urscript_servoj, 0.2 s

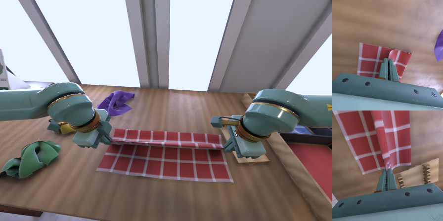R joints 127 57 -109 137 -123 94 -36, 433 -216 69, 16 0 -99, 99 -5 16, 2. L joints 123 56 -107 131 -122 93 -48, 465 217 66, 17 -1 -99, 98 -8 17, 3. Torso joints 169. Base. Head 0 42. Camera 231 0 426, 74 0 -67, 0 -100 0
servoj([2.2083, 0.9910, -1.9084, 2.3915, -2.1382, 1.6433, -0.6260]) # right
rq_move(250) # right
servoj([2.1548, 0.9746, -1.8720, 2.2778, -2.1376, 1.6248, -0.8357]) # left
rq_move(249) # left
set_torso([0.169])
set_base([0.000, 0.000, 0.0000])
set_head([0.0004, 0.7325])

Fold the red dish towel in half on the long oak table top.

servoj([2.1680, 1.0070, -1.9377, 2.4752, -2.2454, 1.6226, -0.5303]) # right
rq_move(245) # right
servoj([2.1128, 1.0046, -1.8997, 2.3531, -2.2287, 1.5940, -0.7597]) # left
rq_move(252) # left
set_base([0.000, 0.000, 0.0003])
set_head([0.0022, 0.7326])
